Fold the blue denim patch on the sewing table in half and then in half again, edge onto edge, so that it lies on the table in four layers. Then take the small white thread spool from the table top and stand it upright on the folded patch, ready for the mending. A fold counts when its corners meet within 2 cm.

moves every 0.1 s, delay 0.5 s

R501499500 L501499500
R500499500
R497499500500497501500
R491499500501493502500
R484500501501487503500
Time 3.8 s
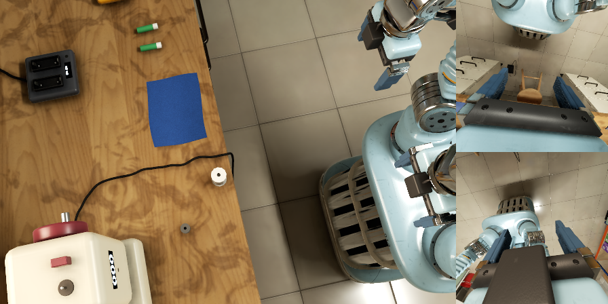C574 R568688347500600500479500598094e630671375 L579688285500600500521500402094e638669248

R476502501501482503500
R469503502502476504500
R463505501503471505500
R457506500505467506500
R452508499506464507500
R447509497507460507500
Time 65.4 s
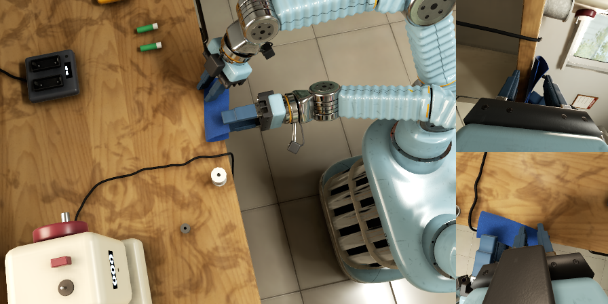C574 R487728348455585472447500585024e592680379 L496729331402500478500400499050e628709324

hold
hold
hold
hold
hold
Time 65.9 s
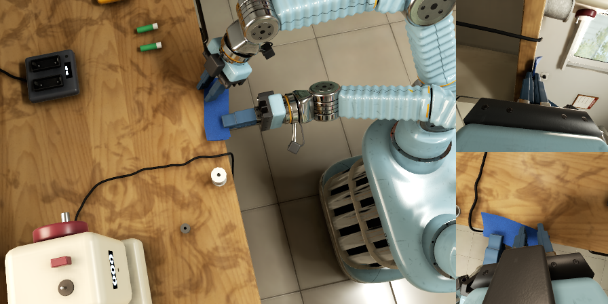C574 R487728348455585472447500585024e592680379 L496730331402501478500400500003e629709324

L501496500
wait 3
R501502500 L501494500
L501491500500500502500
L501488500
L500488500
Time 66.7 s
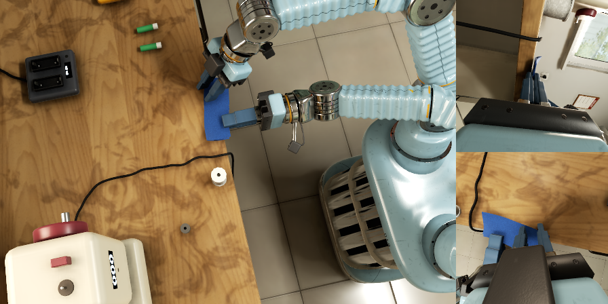C574 R487728348455585472447500585024e592680379 L496730332402501478499400500003e628709324

L500490500
R499507499502499500500 L499492500
R495508497502497500500 L496494499502498501500
R490508495502494499500 L492494498502495501500
R485509493501493499500 L489495497502493500500
R483508492501493499500 L488495497501493500500
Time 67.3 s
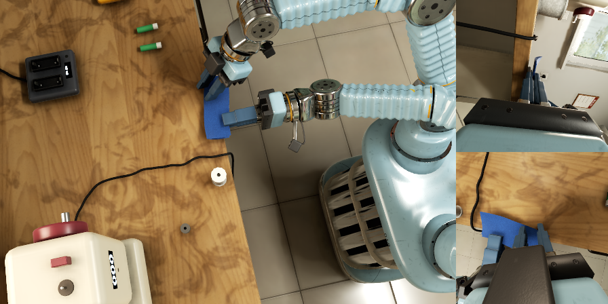C574 R487727349454584471447501585023e592680379 L496727332402500478499400501003e628707323

R483508493502493500500 L489495497501493500500
R484508493502493500500 L491494497501494500500
R487509495502495501500 L493494497502495500500
R490509496501497501500 L495494498
L498495499501498501500
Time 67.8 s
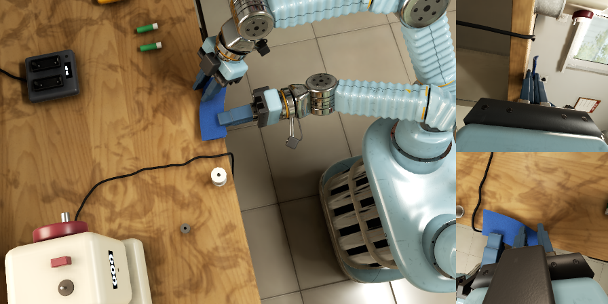C574 R485726348456584469443501582024e588682378 L494726331403502474498400501004e623707321

hold
R498509499502500500500 L501496500501500502500
hold
hold
L502495500
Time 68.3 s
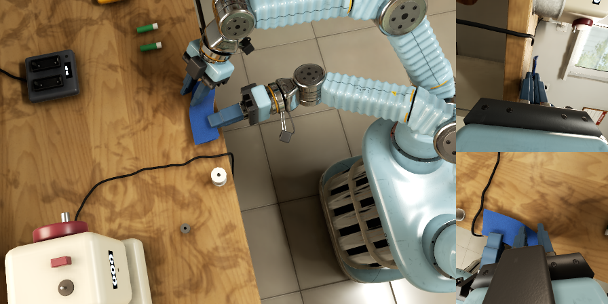C574 R478726345460584464435501576024e580687377 L489726330407506464494400499004e615708318

R498505500
R498497500
R498493501502500501500
R499490504502498502500
R500490510501496503500
